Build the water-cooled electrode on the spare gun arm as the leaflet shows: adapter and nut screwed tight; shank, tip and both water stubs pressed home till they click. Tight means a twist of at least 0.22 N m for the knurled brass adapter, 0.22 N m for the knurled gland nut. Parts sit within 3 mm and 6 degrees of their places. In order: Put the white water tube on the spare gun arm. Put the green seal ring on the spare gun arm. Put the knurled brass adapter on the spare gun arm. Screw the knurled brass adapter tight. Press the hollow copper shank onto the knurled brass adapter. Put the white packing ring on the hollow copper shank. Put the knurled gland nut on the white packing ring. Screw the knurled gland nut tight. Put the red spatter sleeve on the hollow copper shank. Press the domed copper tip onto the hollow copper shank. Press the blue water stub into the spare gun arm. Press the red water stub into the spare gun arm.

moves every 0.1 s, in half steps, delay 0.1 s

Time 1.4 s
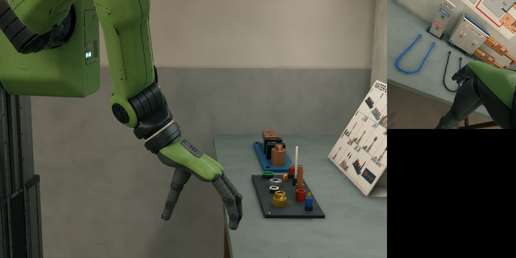C513 R503593510500600500598500480096t515488623i521606624m504606625r487607622e467480481

hold
Rm500498500
Ri498500500m500481499r500489501
Ri496500500m500456485r500458494
Ri495500500m502444462r502436467
Rm502458456r503448447
Ri498500500m502482468r502477457
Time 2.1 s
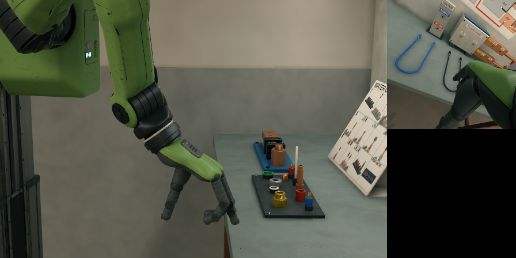C513 R503593510500600500598500480081t515488623i517606624m504562610r488564614e467480481

Rm501496486r501496478
Rm500499494r500499493
Rm500500496r500500495
R500496500m500500497r500501496
R500484500e500484500
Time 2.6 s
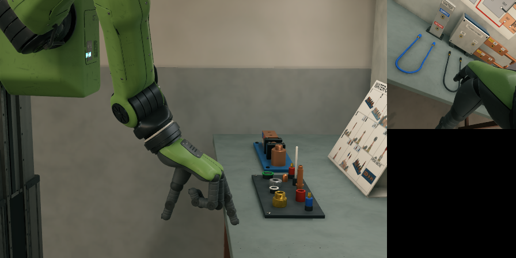C513 R504593510500600500598500480072t515488623i516605624m506544575r490540567e467480481

R500468500e503466503
R500452500e495456498
R500444500e485454491
R500444500e486454493
R497450499e494456496
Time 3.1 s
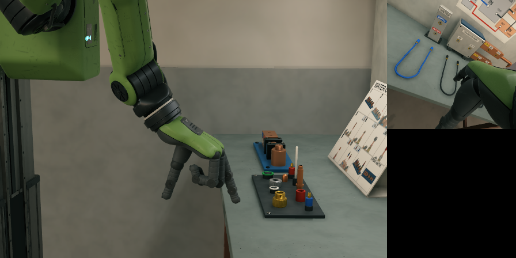C513 R504582510501600500598499480072t515488623i516605624m506544575r490540566e466472480

R498454501e499456498
R500454500e500456500
R500452500e500456500
R500456500e503456503
R500468500e515462509
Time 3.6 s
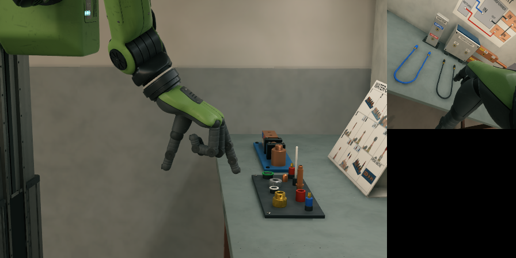C513 R504570510501600500598499481072t515488623i516605624m506544575r490540566e465459480

Re511480506
hold
hold
hold
hold
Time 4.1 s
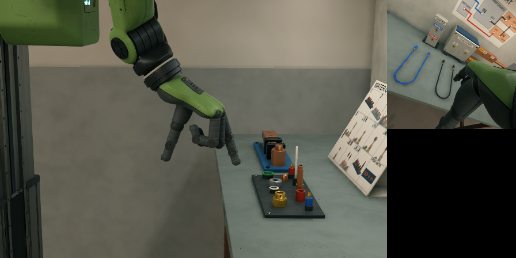C513 R504567510500600500598500480072t515488623i516605624m506544575r490540566e467454481

R498514477510492502500t500507501i500493501
R497530453521486504500t500512501i500489501
R489534441527490497500t500513501i500488501
R485530441529498487500t500513500i500486500
R486526449529508481500t500513500i500486500
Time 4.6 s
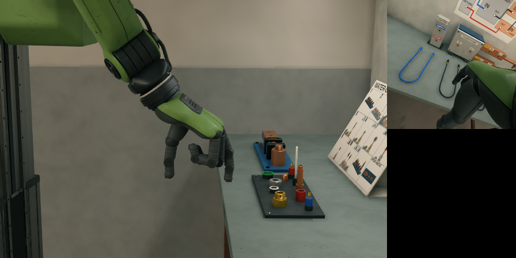C513 R502572501501599515599501487053t515500624i516593625m506544575r490540566e447465468

R486524460523524474500t500513500i500487500
R488526468517538475500t500513500i500487500
R491528471512546477500t500511500i500488500
R495526474508548483500t500509500i500488500
R496524477508552488500t500508500i500496500
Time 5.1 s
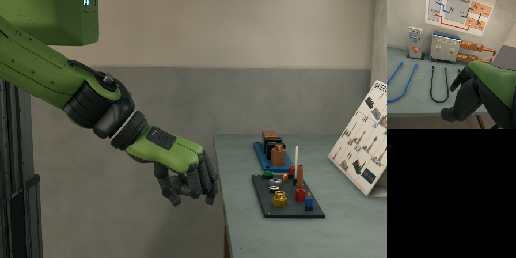C513 R500579491529592527589484458024t515519624i516572625m506544575r490540566e408498465

R495522480506552493500t500507500i499496500
R496518482507552497500t500504499i500494499m500500499
R496516482509552500500t500501500i500498500m500500499
R497516479510554502500t500505499i500495499
R497516479511552504500t501514497i502488497m500500497r500500497
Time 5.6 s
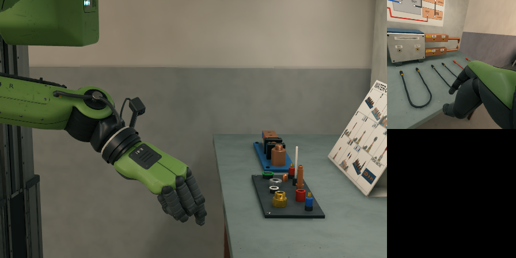C513 R499584485543589516559486420013t515526624i516565625m506544574r490540566e394526479

R500516480511550506500t500501500i500499500m500500501r500499500
R499516478512550508500i499505501r500500501
R498514477513552509500m500500502
R500510480510542508500
R500504489506520504500
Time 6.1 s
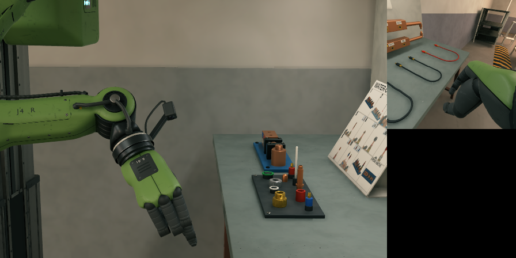C513 R498589479543590505516499401011t515528624i515565625m506544574r490540566e398546493

hold
hold
R500498500500500500500
hold
hold
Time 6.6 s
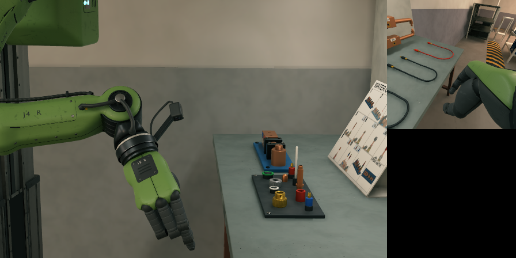C513 R498589478542590505510500401012t515528624i515566625m506544574r490540566e401549495

hold
hold
B500500502
B500500507
R500500500 B500500514
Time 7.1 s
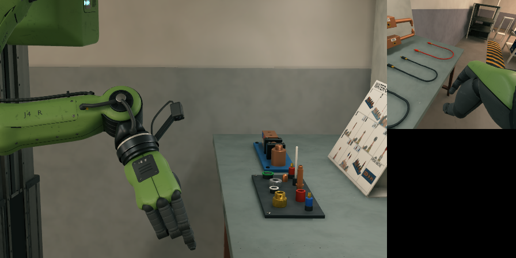C513 R499589478542590505511500401012t515528624i515566625m506544574r490540566e401549495

B500500520
R503500501 B500500526
B500500531
B500500536
B500500541
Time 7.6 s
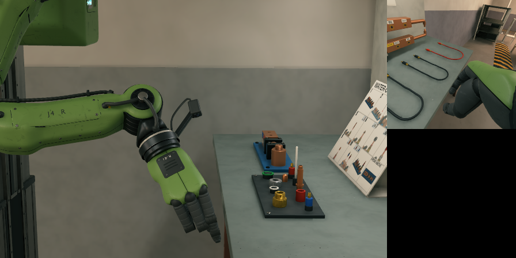C513 R508589485542590508519500402012t515528624i515566625m506544574r490540566e409549494

B500500547
B500500552
R501500502 B500500556
B500500560
B500500564
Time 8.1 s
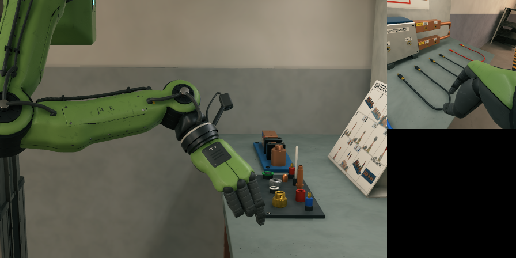C513 R526589504540591515536500407012t515528624i515566625m506544574r490540566e427549494

B500500568
B500500572
R501500502 B500500575
B500500578
B500500580
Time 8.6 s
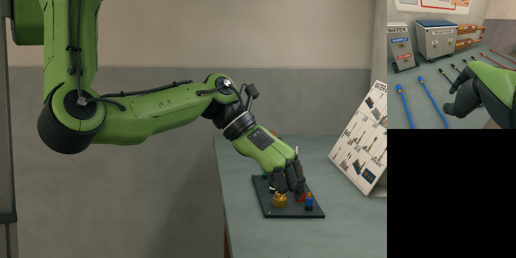C513 R547589539533591526561500421012t515528624i515566625m506544574r490540566e452549501

B500500582
B500500584
B500500585
B500500586
B500500587
